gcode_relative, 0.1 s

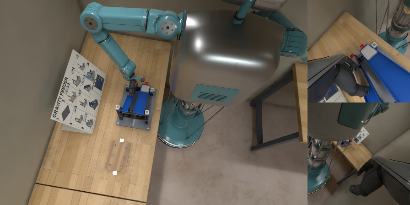R 303 -141 313, 0 0 -100, -14 99 0, 21, tips 15 22 125, 15 73 125, 6 43 74. L -72 393 157, -57 1 -82, -82 2 57, 37, tips 14 -12 124, 15 -83 125, 6 -45 63. Base. Camera -559 245 1282, 36 1 -93, 14 -99 5

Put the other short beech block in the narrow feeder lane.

T1 G91 G1 X0.0 Y0.0 Z0.0 A0.0 B0.0 C0.0 S21.9
T2 G91 G1 X0.1 Y0.0 Z-1.0 A0.0 B0.0 C-0.5 S21.4
